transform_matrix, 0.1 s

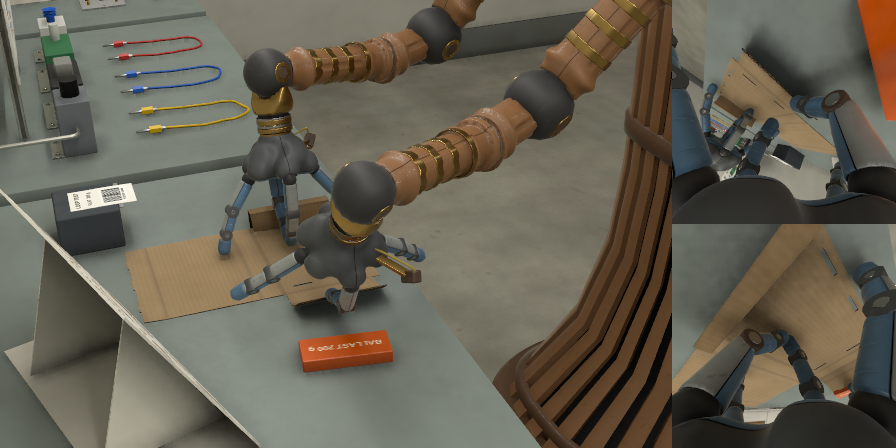R 717 -39 19, 0 24 -97, 0 97 24, 0, tips 0 -4 177, 116 0 176, 0 8 180, -115 0 177. L 717 186 59, 1 -61 -79, 0 79 -61, 30, tips 0 25 179, 145 0 158, 0 -24 179, -143 0 161. Base. Camera 1084 1423 847, -26 -84 -47, -95 32 -4
right matrix: -1.000 0.002 0.000 0.717 0.002 0.970 0.241 -0.039 0.000 0.241 -0.970 0.019; gripper: 0.000; thumb: 0.000 -0.004 0.177; index: 0.116 0.000 0.176; middle: 0.000 0.008 0.180; ring: -0.115 0.000 0.177
left matrix: -1.000 -0.002 0.007 0.717 -0.006 0.795 -0.607 0.186 -0.004 -0.607 -0.795 0.059; gripper: 0.030; thumb: 0.000 0.025 0.179; index: 0.145 0.000 0.158; middle: 0.000 -0.024 0.179; ring: -0.143 0.000 0.161
base: 0.000 0.000 0.000

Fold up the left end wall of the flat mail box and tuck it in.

right matrix: -1.000 0.002 -0.002 0.717 0.001 0.970 0.243 -0.037 0.002 0.243 -0.970 0.010; gripper: 0.001; thumb: 0.000 0.015 0.164; index: 0.115 0.000 0.177; middle: 0.000 -0.026 0.155
left matrix: -1.000 0.000 0.003 0.717 -0.002 0.788 -0.616 0.183 -0.003 -0.616 -0.788 0.057; gripper: 0.025; thumb: 0.000 0.020 0.177; index: 0.146 0.000 0.158; middle: 0.000 -0.025 0.179; ring: -0.147 0.000 0.156
